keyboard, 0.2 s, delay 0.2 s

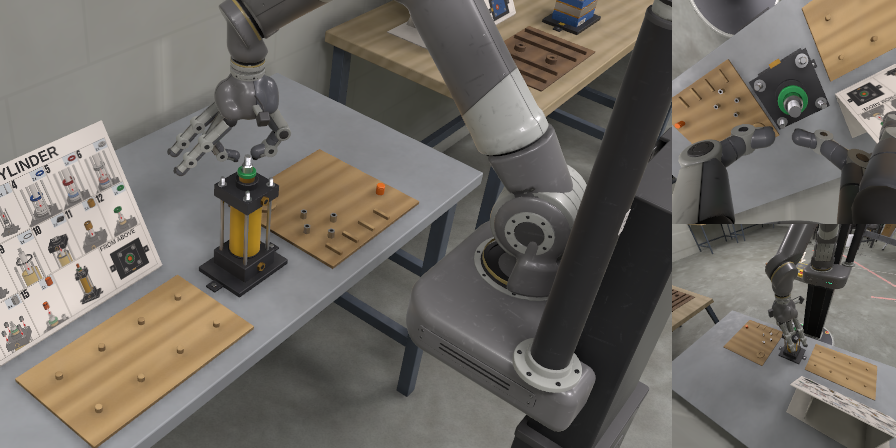R -85 879 1301, 0 100 0, -94 0 -33, 20, tips 0 -23 157, 30 124 157, 0 20 160, -30 124 157. Base. Camera 1101, 6 62 79, 100 -10 0

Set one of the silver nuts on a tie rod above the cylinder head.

> z109 thumb 0 -43 6 middle 0 45 7
